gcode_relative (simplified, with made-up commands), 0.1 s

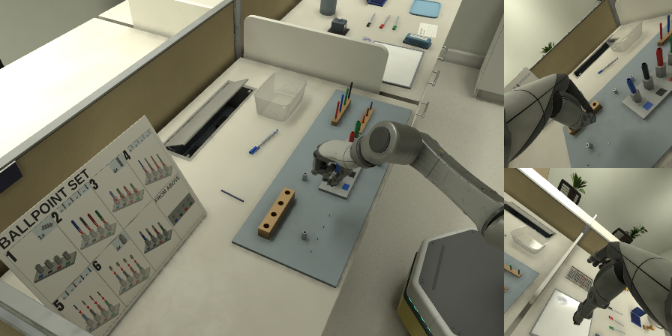R 605 -318 417, 0 0 -100, 100 0 0, 104, tips 9 -10 133, 25 112 135, 7 113 135, -11 113 131. L 561 401 147, 9 -2 -100, -96 25 -9, 0, tips 17 -41 134, 18 -59 136, 7 -47 76, -10 -44 67. Base. Camera 394 1125 865, 33 -65 -69, -89 -46 1

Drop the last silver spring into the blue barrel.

T2 G91 G1 X2.9 Y-23.2 Z4.6
